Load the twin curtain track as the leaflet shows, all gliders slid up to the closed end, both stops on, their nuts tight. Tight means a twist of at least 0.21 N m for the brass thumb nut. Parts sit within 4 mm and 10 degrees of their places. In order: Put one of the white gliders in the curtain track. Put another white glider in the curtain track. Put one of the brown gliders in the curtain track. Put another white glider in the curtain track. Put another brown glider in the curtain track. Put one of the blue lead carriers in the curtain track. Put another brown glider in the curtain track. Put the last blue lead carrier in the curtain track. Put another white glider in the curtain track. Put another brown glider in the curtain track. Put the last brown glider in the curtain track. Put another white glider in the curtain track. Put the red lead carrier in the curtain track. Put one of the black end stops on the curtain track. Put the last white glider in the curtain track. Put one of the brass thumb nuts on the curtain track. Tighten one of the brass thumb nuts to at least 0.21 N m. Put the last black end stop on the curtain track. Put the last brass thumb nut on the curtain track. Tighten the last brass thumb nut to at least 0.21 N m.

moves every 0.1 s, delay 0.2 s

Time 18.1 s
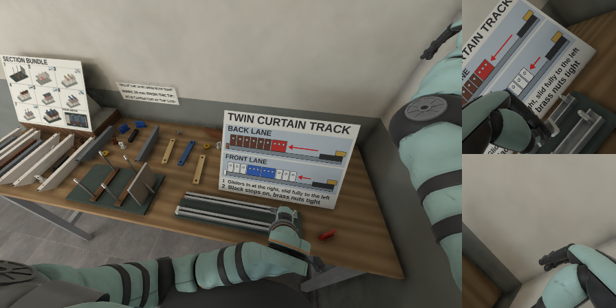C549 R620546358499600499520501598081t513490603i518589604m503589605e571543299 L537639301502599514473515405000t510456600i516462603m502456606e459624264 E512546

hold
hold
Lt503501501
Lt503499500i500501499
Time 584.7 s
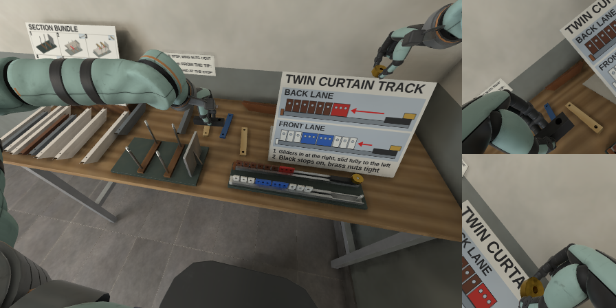C552 R588556357500599517506483598015t513520605i513558605m505538553e619531262 L485582344519598503481507402012t513473604i517449605m504448605e398537306 E512546

B498476500
B499483500
B499490500
hold
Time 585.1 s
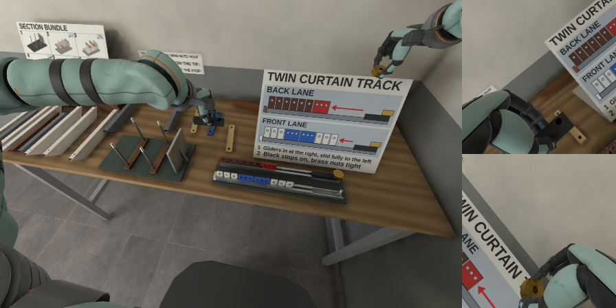C552 R588556357500599517506483598015t513520605i513558605m505538553e618531262 L485582344519598503481507402012t513473604i517449605m504448605e397537306 E512546

hold
hold
hold
hold
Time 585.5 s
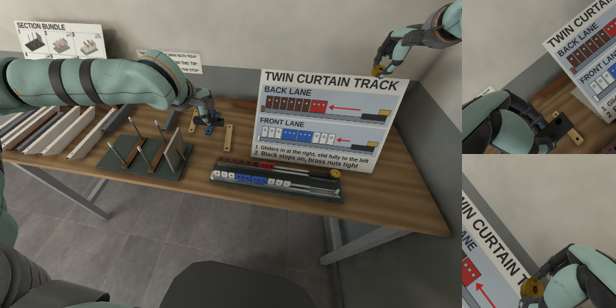C552 R589556357500599517506483598015t513520605i513558605m505538553e621531261 L486582344520598503481507402012t513473604i517449605m504448605e399537306 E512546

L503499498
L510500495
L519503491
L531506487
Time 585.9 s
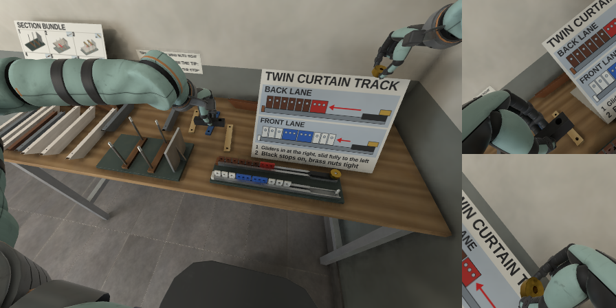C552 R589556357500599517506483598015t513520605i513558605m505538553e620531261 L487582344519598503481507402012t513473604i517449605m504448605e399537306 E512546

L541508484501501500500
L546508483
L546508482
L545508482501501499500
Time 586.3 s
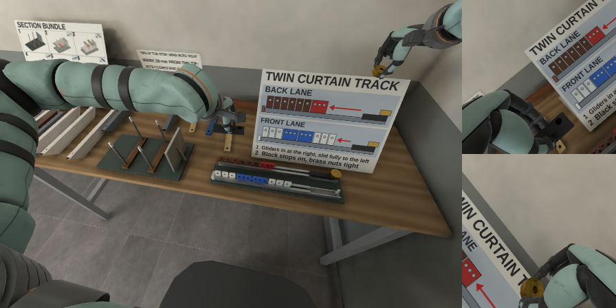C552 R589556357500599517506483598015t513520605i513558605m505538553e621531261 L502586338519598503480507402012t513473604i517449605m504448605e411539313 E512546

L544508482
L543508482
L544509482501501500500
L544509482
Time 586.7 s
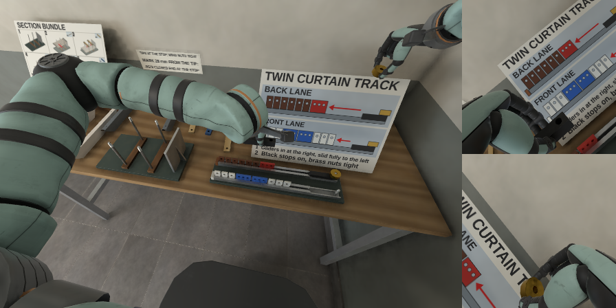C552 R589556356500599517506483598015t513520605i513558605m505538553e620531261 L524591330519598504480508402012t513473604i517449605m504448605e438542321 E512546

L544509482501501499500
L544508483
L543508483t499490497
L542509483501501499500
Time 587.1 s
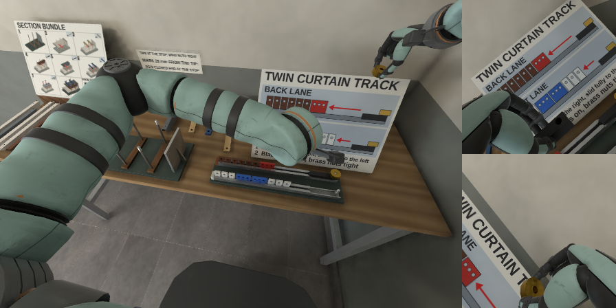C552 R589556356500599517506483598015t513520605i513558605m505538553e620531261 L544596323519598505478509403012t513473604i517449605m504448605e459544319 E512546

L540510484
L534514488
L527518492
L522521495
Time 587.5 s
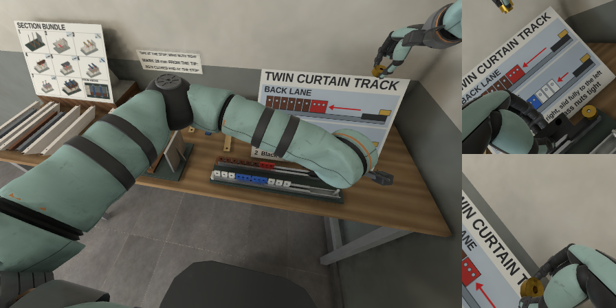C552 R589556357500599517506483598015t513520605i513558605m505538553e620531262 L562601316519598505478510403012t512473604i517449605m504448605e477549313 E512546

L518523496
L514523497
L511521498
L506518499
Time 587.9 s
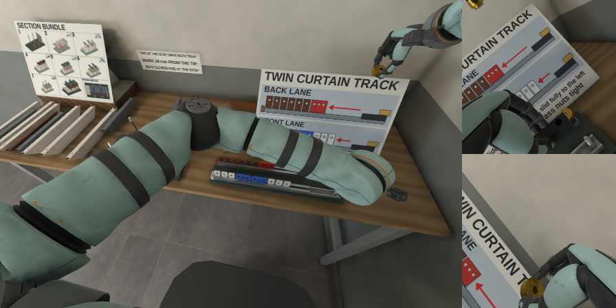C552 R588556357500599517506483598015t513520605i513558605m505538553e620531262 L571612314519598505478510403011t512473604i517449605m504448605e486556307 E512546

L501515499t502490497
L499511499
L499508500
L499503500
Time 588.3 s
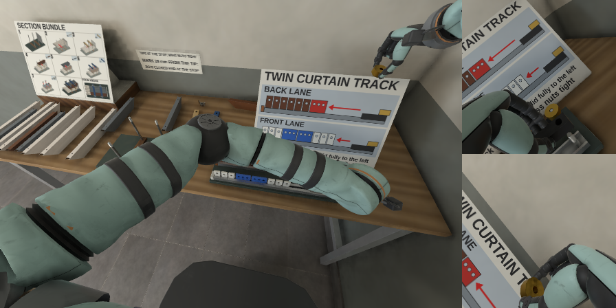C552 R588556357500599517506483598015t513520605i513558605m505538553e620531262 L573619314520598505478510403012t513473604i517449605m504448605e487561305 E512546

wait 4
L498498499
hold
hold
hold
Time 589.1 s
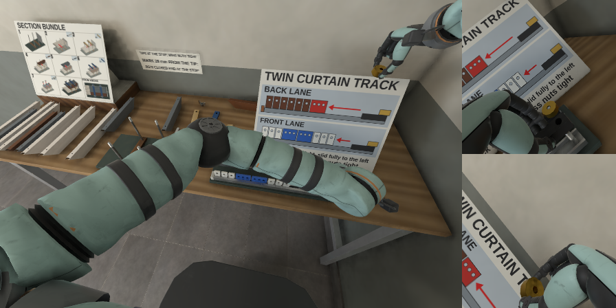C552 R588556357500599517506483598015t513520605i513558605m505538553e620531262 L573620314520598505478510403011t513473604i517449605m504448605e487562305 E512546

L498499499
Rt502514496i501488497 L497501499501499501500e503498499
L498502499
L499501499
L499501499
L499501499
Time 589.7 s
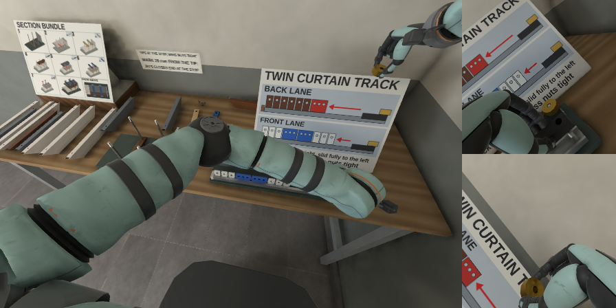C552 R588556356500599517506483598014t514521604i513558605m505538553e620531262 L573621314519598506478510403011t513473604i517449605m504448605e488561305 E512546

L498502499
L498504499
L499504499
Rt500513497i502487497 L499504499
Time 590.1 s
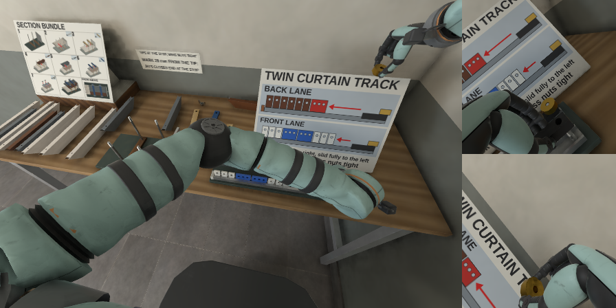C552 R588556356500599517506483598014t514521604i513558605m505538553e620531262 L573623314519598506478511403011t513473604i517449605m504448605e488562304 E512546

L499504499
L499504499
L498503499
L498502499
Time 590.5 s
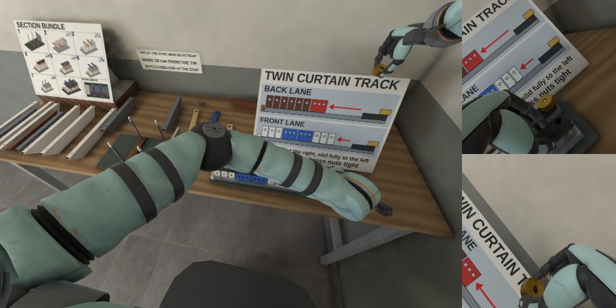C552 R588556356500599517506483598015t513521604i513558606m505538553e620531261 L573626314519598506478510403011t513473604i517449605m504448605e489564304 E512546

L499501499
hold
hold
hold
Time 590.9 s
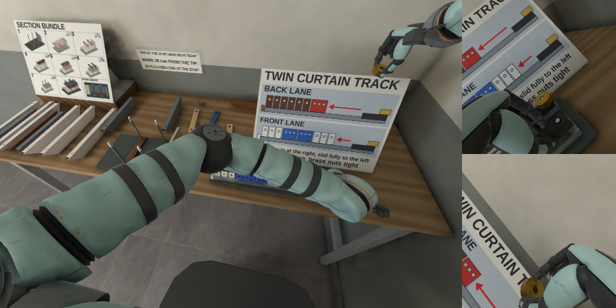C552 R588556356500599517506483598015t513521604i513558606m505538553e620531261 L573627314519598506478511403011t513473604i517449605m504448605e489565303 E512546

hold
L499499499
L499500499502502501500
L499502499503504502500
L500502499
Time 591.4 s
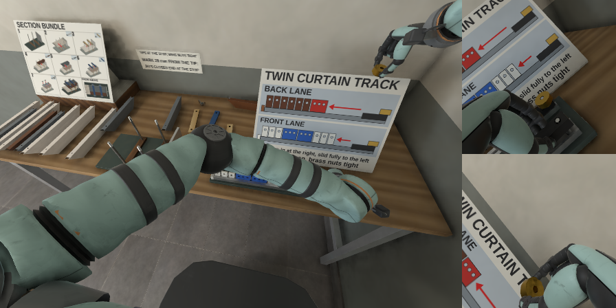C552 R588556356500599517506483598015t513521604i513558606m505538553e620531261 L573627314518598507477511403011t513472604i517449605m504448605e489565303 E512546

L500503499501501500500
L499498499500500500500
hold
hold
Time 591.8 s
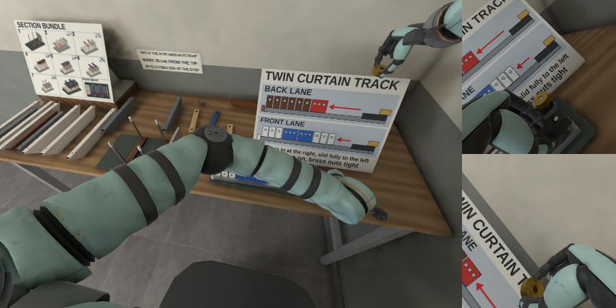C552 R589556357500599517506483598015t513521604i513558606m505538553e620531262 L573627315518598509475513404011t514472604i517448605m504448605e489565303 E512546

hold
hold
hold
L500498499501500502500
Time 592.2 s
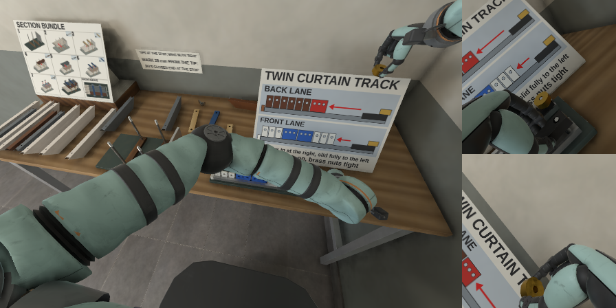C552 R588556356500599517506483598015t513521604i513558606m505538553e620531261 L573627314517598508475513404011t513472604i517448605m504448605e489565303 E512546

L500498499501499504500
L500498498501499506500
L500498498500499507500
L500498498500498506500
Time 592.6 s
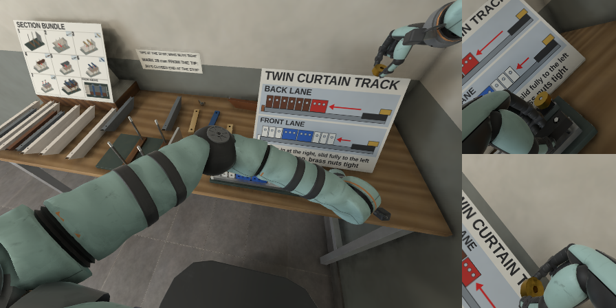C552 R588556356500599517506483598015t513521604i513558606m505538553e620531261 L573627314512599510475512404011t513472604i517448605m504448605e491564301 E512546

L500499498500498504500
L500500498500499502500
L499501498500500501500
L499498499500500500500
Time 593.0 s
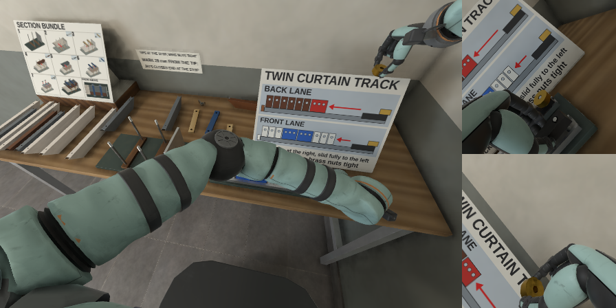C552 R588556356500599517506483598015t513521604i513558606m505538553e620531262 L573627314505599510476510403011t513472604i517448605m504448605e494564299 E512546

L499497499500500499500
hold
hold
hold
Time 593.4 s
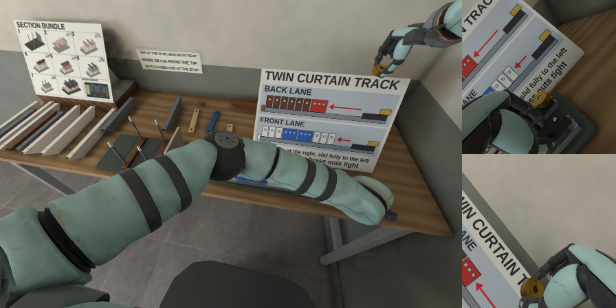C552 R588556356500599517506483598015t513521604i513558606m505538553e620531261 L573627314505599509477510403011t513472604i517448605m504448605e494564299 E512546

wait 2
L499498499500501501500
L499498499500502501500
L499498499500502501500
hold
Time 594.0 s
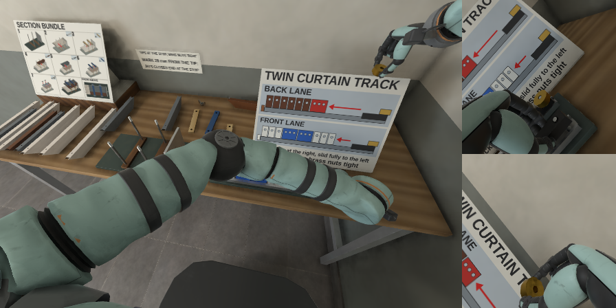C552 R588556356500599517506483598015t513521604i513558606m505538553e620531262 L573627314504599509476510404011t513472604i517448605m504448605e494564299 E512546

L499499499500501501500
L499500499
L499500499500500501500
L499500499
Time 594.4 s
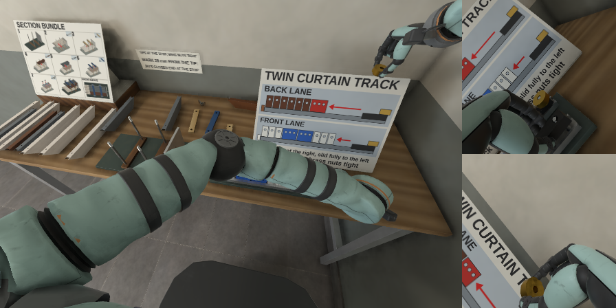C552 R588556356500599517506483598015t513521604i513558606m505538553e620531262 L573627314503600509474510404011t514472604i517448605m504448605e494564299 E512546

L499501499500500501500
L499501498500500502500
L499498499500500500500
hold
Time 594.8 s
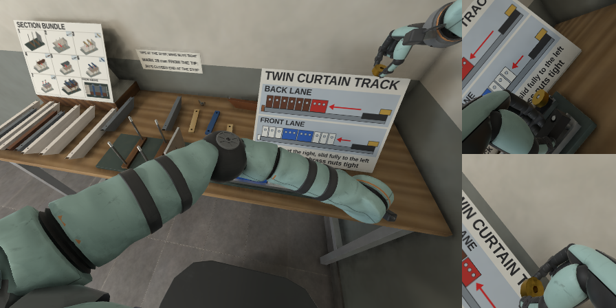C552 R589556356500599517506483598015t513521604i513558606m505538553e620531262 L573628314501600509474509404011t513472604i517448605m504448605e495564298 E512546

L499498499500500499500
hold
hold
hold
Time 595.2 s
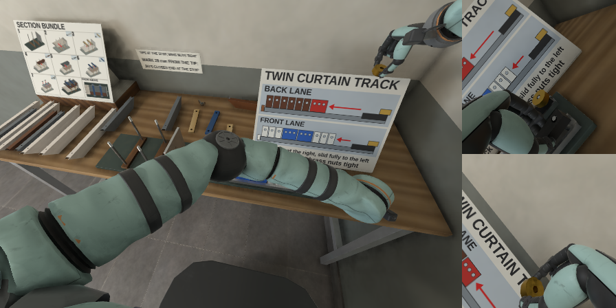C552 R588556356500599517506483598015t513521604i513558606m505538553e620531262 L573627314502600509474509404011t513472604i517448605m504448605e494564299 E512546

L499499499501500502500
L499498499501500503500
L499498499501500503500
L499498499501501503500
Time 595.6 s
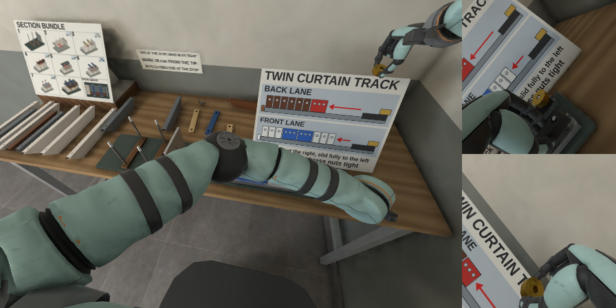C552 R588556356500599517506483598015t513521604i513558606m505538553e620531262 L573627314500600510474509404011t513472604i517448605m504448605e495564298 E512546

L499499499501501502500
L498499499501500501500
hold
hold
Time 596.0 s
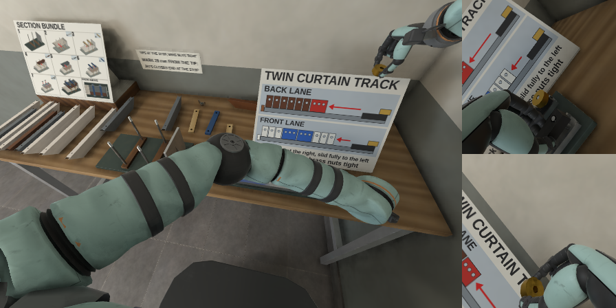C552 R588556356500599517506483598015t513521604i513558606m505538553e620531262 L573627314497599511473510404011t514472604i517448605m504448605e496564297 E512546

hold
hold
hold
hold
Lt499491497i500507498m499504498
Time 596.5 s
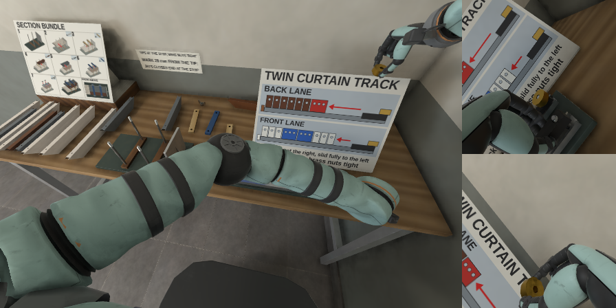C552 R588556356500599517506483598015t513521604i513558606m505538553e620531262 L573627314497599511473510404011t513472604i518448605m503448605e496564297 E512546

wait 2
L499499499500500501500
hold
L499500499499500501500
hold
L498500499
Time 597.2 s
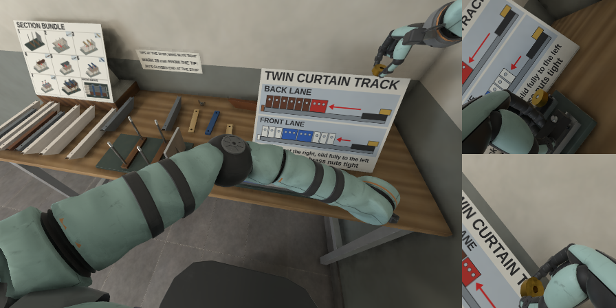C552 R588556356500599517506483598015t513521604i513558606m505538553e620531262 L573628314495599510473509404011t513472604i518448605m503449605e497564296 E512546

L498501499
L498501499
L499500499
L499500499500500499500
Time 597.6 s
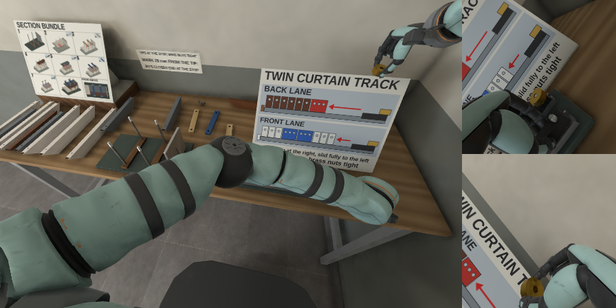C552 R588556356500599517506483598015t513521604i513558606m505538553e620531262 L573629314495599510473508404011t513472604i518448605m503448605e496565296 E512546

L498501499
L498501499500500498500
L498501499
L498500499500500499500
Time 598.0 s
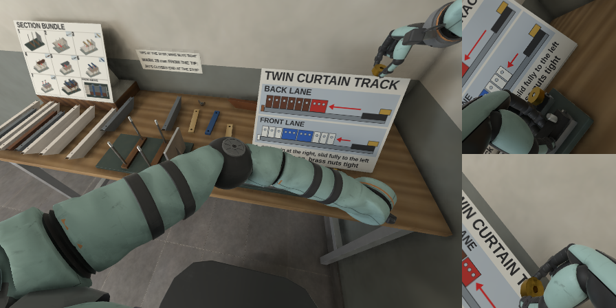C552 R588556356500599517506483598015t513521604i513558606m505538553e620531262 L573630314497599510473509404011t513472604i518448605m503449605e496566296 E512546

hold
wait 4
Lt500495499i500503499m500501499
Lt500499500i500501500m500501500
Lt500501500i500499500m500499500
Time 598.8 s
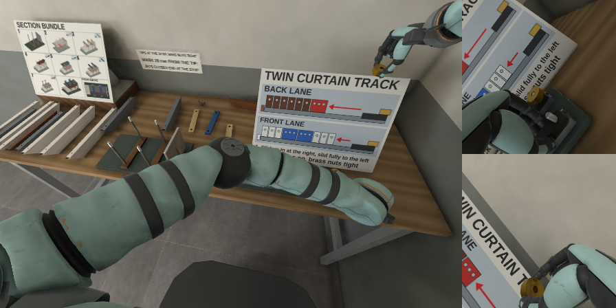C552 R588556356500599517506483598015t513521604i513558606m505538553e620531262 L573630314497599510473509404012t513472604i518448605m503448605e496566296 E512546

Lt500502500i500498500m500498500
Lt500502500i500498500m500498500
Lt500503500i500497500m500497500
Lt500504500i500496500m500496500
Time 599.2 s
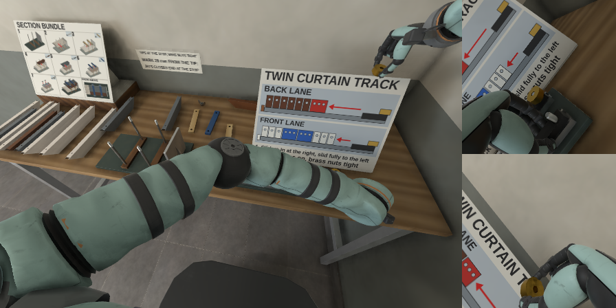C552 R588556356500599517506483598015t513521604i513558606m505538553e620531262 L573630314497599510473509404015t513474604i518446605m503447605e496566296 E512546

Lt500504500m500496500
Lt500503500m501497500
hold
L498496499
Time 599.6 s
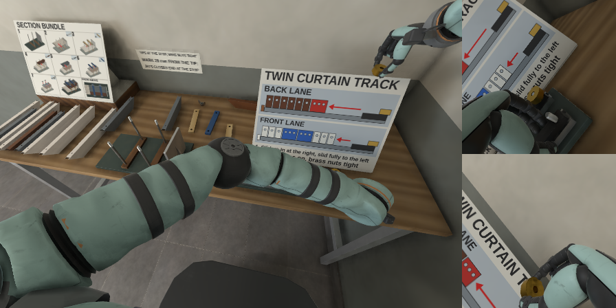C552 R588556356500599517506483598015t513521604i513558606m505538553e620531262 L573630314497599510473509404024t513479604i518442605m503442605e496566296 E512546

L499492499
L499487499
L498482499
L497478500500500499500
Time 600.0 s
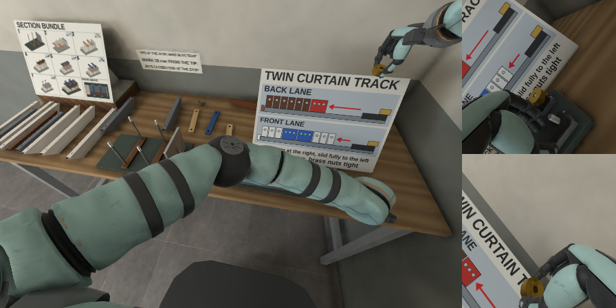C552 R588556356500599517506483598015t513521604i513558606m505538553e620531262 L573628314497599510473509404025t513479604i518442605m504441605e496564297 E512546

L495475500e495483509
L487472502498501497500e487472517
L476466505497501493500
L468462508496501491500
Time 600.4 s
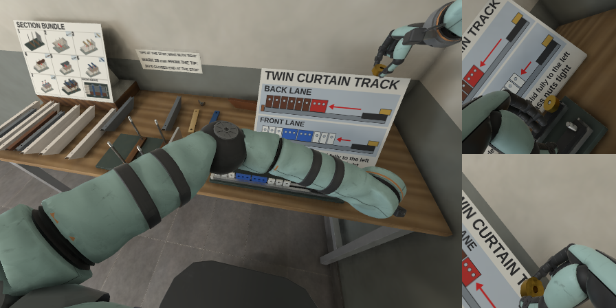C552 R588556356500599517506483598015t513521604i513558606m505538553e620531262 L570618315500600509472509404025t513479604i518442605m504441605e492556302 E512546

L465461509496502490500
L463464509496502492500
L460471510497501495500
L457478512498500497500t500506500i500494500m500495500
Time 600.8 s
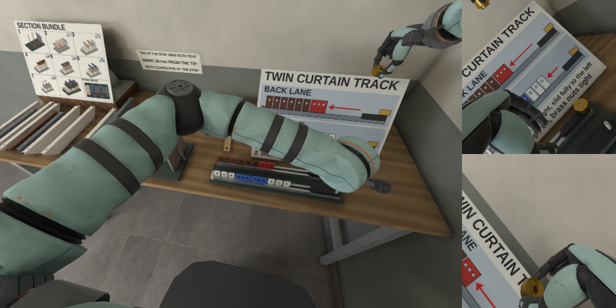C552 R588556357500599517506483598015t513521604i513558606m505538553e620531262 L559604318513599504471508405025t513479604i518442605m504441605e478549313 E512546

L454482512499500498500t500511500i500489500m500489500
L452484513t500516500i500484500m500484500
L452485513t500518500i500483500m500483500
L451485513499500500500t500518500i500482500m500482500
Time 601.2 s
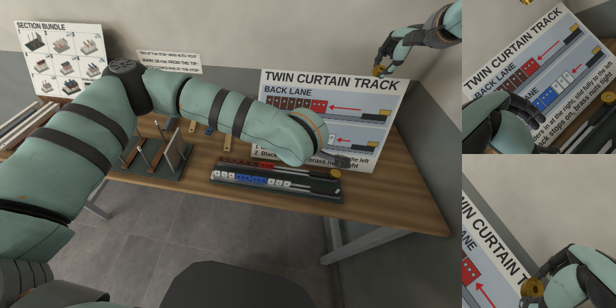C552 R589556356500599517506483598015t513521604i513558606m505538553e620531261 L538594324519598502471508405045t513489604i518431606m504431605e451542321 E512546

L451485513500500499500t500516499i500486499m500484500
L451485513500500499500i500491499m500490500
L451484513
L451484514
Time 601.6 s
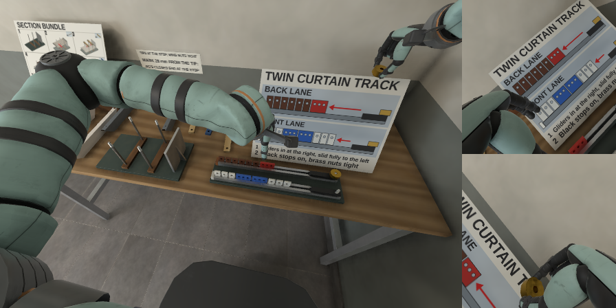C552 R589556356500599517506483598014t513521604i513558606m505538553e620531261 L518587330521598502471508405081t513508604i518412605m504412605e427539319 E512546

L452484514500500499500
L452485513
L452485513499500499500
L453485513
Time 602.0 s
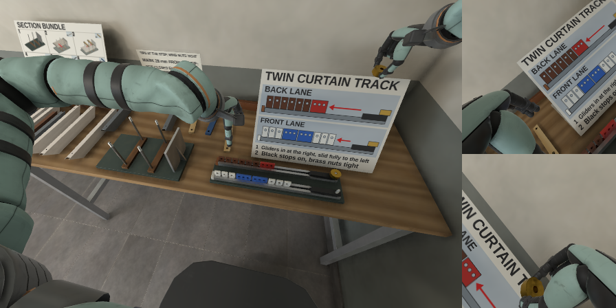C552 R589556356500599517506483598014t513521604i513558606m505538553e620531261 L499582336522598502471509405081t513510603i518413605m504411605e410537313 E512546

L453485512500499499500
L459487510
L469490508
L481493505500500500500
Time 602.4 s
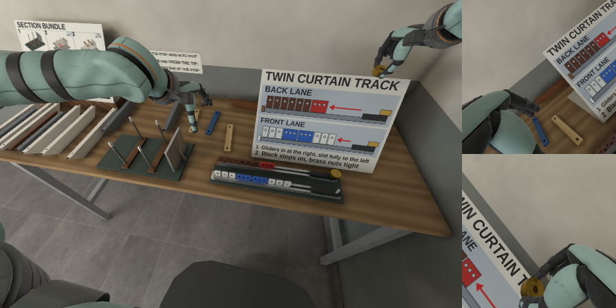C552 R589556357500599517506483598014t513521604i513558606m505538553e621531261 L477575342524597502471509405081t513510603i518413605m504411605e389533296 E512546

L492496502
hold
hold
hold
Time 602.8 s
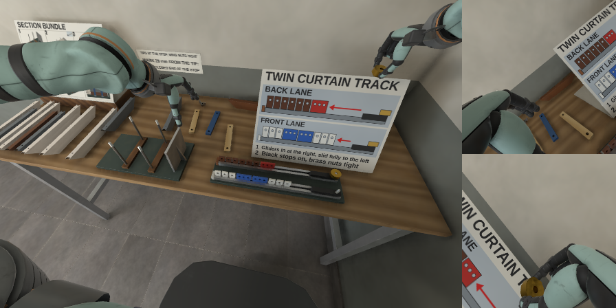C552 R589556357500599517506483598014t513521604i513558606m505538553e621531262 L472574344524597502471509405081t513510603i518413605m504411605e386532292 E512546

hold
hold
L500499498
L501499498
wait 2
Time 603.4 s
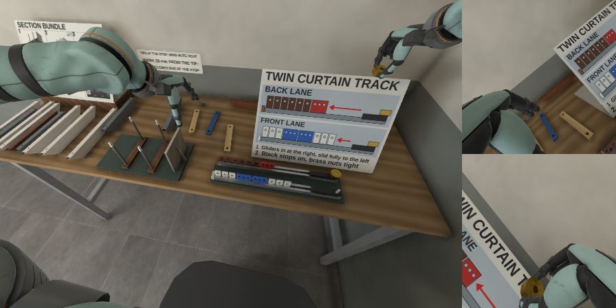C552 R589556357500599517506483598014t513521604i513558606m505538553e621531262 L472574344524597502471509405081t513510603i518413605m504411605e386532292 E512546

hold
B499504500
B496516500
B492530499
B489539499
